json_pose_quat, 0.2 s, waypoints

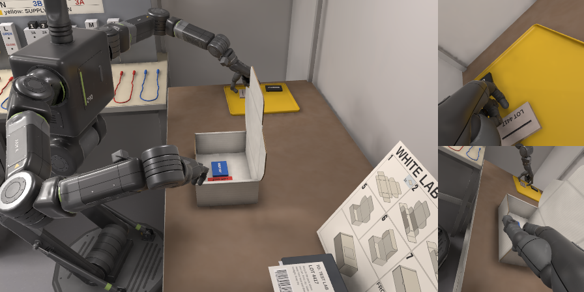R 447 -339 121, -10 15 -98, 11 98 14, 0, tips 65 95 80, 23 80 105, 5 84 111, -13 78 106, -32 69 91. L 502 443 15, 1 0 -100, -98 -19 -1, 38, tips 15 -11 114, 15 -83 115, 6 -43 75, -10 -40 66, -21 -39 60. Base. Camera 684 -1005 720, -17 81 -56, 98 19 -1
{"right": {"position": [0.447, -0.339, 0.121], "rotation": [0.052, -0.050, -0.995, -0.074], "gripper": 0.000, "thumb": [0.065, 0.095, 0.080], "index": [0.023, 0.080, 0.105], "middle": [0.005, 0.084, 0.111], "ring": [-0.013, 0.078, 0.106], "little": [-0.032, 0.069, 0.091]}, "left": {"position": [0.502, 0.443, 0.015], "rotation": [0.004, -0.773, 0.634, -0.003], "gripper": 0.038, "thumb": [0.015, -0.011, 0.114], "index": [0.015, -0.083, 0.115], "middle": [0.006, -0.043, 0.075], "ring": [-0.010, -0.040, 0.066], "little": [-0.021, -0.039, 0.060]}, "base": [0.000, 0.000, 0.000]}

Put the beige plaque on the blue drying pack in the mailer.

{"right": {"position": [0.446, -0.339, 0.121], "thumb": [0.064, 0.095, 0.080], "index": [0.023, 0.081, 0.105], "ring": [-0.014, 0.079, 0.106], "little": [-0.031, 0.069, 0.091]}, "left": {"position": [0.502, 0.444, 0.007], "rotation": [0.005, -0.773, 0.634, -0.004], "gripper": 0.026, "thumb": [0.017, -0.021, 0.106], "index": [0.016, -0.073, 0.108], "little": [-0.021, -0.038, 0.060]}}
